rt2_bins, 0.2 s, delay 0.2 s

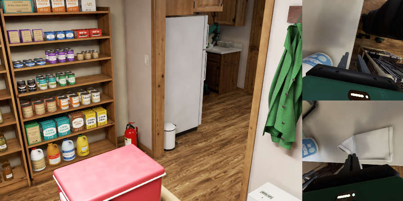R 466 -13 129, 0 45 -89, 0 -89 -45, 4. L 363 290 157, 0 0 -100, -100 1 0, 30. Base. Camera -3793 -3944 944, 53 77 -34, 82 -57 -1

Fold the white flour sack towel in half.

0 128 103 112 150 130 130 244 128 127 128 128 128 128 184 128 128 128
